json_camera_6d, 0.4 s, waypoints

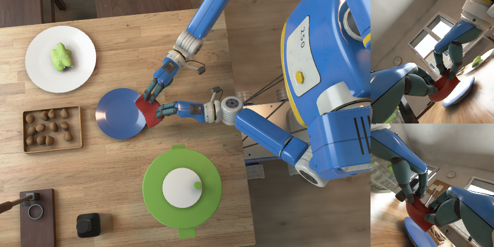R -112 -83 1370, -52 72 46, -36 30 -88, 1, tips 16 39 124, 23 55 126, 4 55 127. L -71 -31 1365, -80 20 57, 60 15 79, 1, tips 15 -49 124, 21 -66 125, 5 -63 127. Base. Camera 2160, 0 -21 -98
{"right": {"position": [-0.112, -0.083, 1.370], "rotation": [0.776, 0.622, -0.102, -0.358, 0.301, -0.884], "gripper": 0.001, "thumb": [0.016, 0.039, 0.124], "index": [0.023, 0.055, 0.126], "middle": [0.004, 0.055, 0.127]}, "left": {"position": [-0.071, -0.031, 1.365], "rotation": [-0.071, -0.968, 0.239, 0.601, 0.150, 0.785], "gripper": 0.001, "thumb": [0.015, -0.049, 0.124], "index": [0.021, -0.066, 0.125], "middle": [0.005, -0.063, 0.127]}, "base": [0.000, 0.000, 0.000]}

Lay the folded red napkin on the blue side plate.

{"right": {"position": [-0.159, -0.079, 1.370], "rotation": [0.787, 0.608, -0.101, -0.351, 0.307, -0.885], "gripper": 0.000, "thumb": [0.018, 0.064, 0.114], "index": [0.020, 0.036, 0.118], "middle": [0.005, 0.045, 0.122]}, "left": {"position": [-0.117, -0.028, 1.365], "rotation": [-0.088, -0.967, 0.239, 0.594, 0.141, 0.792], "gripper": 0.000, "thumb": [0.017, -0.071, 0.114], "index": [0.020, -0.052, 0.121], "middle": [0.005, -0.050, 0.122]}, "base": [0.000, 0.000, 0.000]}
